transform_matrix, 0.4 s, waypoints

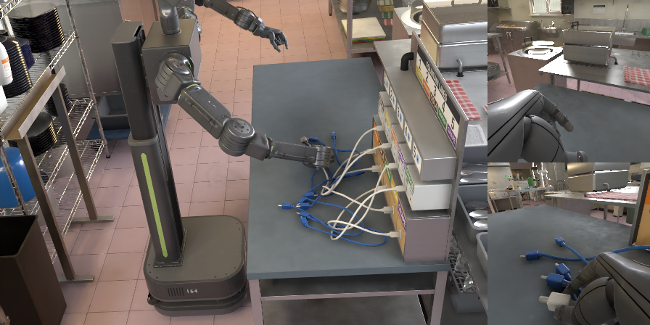R 533 -190 22, -43 56 -71, 79 61 0, 3, tips 12 28 105, 13 51 106, 5 37 54, -8 34 49, -18 34 43. L 446 355 228, 42 -50 -76, -77 -64 0, 17, tips 13 -19 104, 13 -60 105, 5 -37 62, -8 -34 56, -18 -33 50. Base. Camera 412 -1928 1178, -7 83 -55, 100 2 -9
right matrix: -0.438 0.790 -0.430 0.533 0.560 0.614 0.556 -0.190 0.703 0.003 -0.711 0.022; gripper: 0.003; thumb: 0.012 0.028 0.105; index: 0.013 0.051 0.106; middle: 0.005 0.037 0.054; ring: -0.008 0.034 0.049; little: -0.018 0.034 0.043
left matrix: 0.490 -0.766 0.417 0.446 -0.583 -0.643 -0.496 0.355 0.648 0.000 -0.762 0.228; gripper: 0.017; thumb: 0.013 -0.019 0.104; index: 0.013 -0.060 0.105; middle: 0.005 -0.037 0.062; ring: -0.008 -0.034 0.056; little: -0.018 -0.033 0.050
base: 0.000 0.000 0.000

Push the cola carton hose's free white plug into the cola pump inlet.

right matrix: -0.298 0.879 -0.372 0.535 0.632 0.474 0.613 -0.193 0.715 -0.053 -0.697 0.063; gripper: 0.000; thumb: 0.016 0.056 0.092; index: 0.018 0.022 0.091; middle: 0.005 0.038 0.053; ring: -0.008 0.034 0.048
left matrix: 0.490 -0.765 0.418 0.446 -0.581 -0.644 -0.499 0.356 0.650 0.002 -0.760 0.228; index: 0.013 -0.059 0.105; little: -0.018 -0.033 0.051
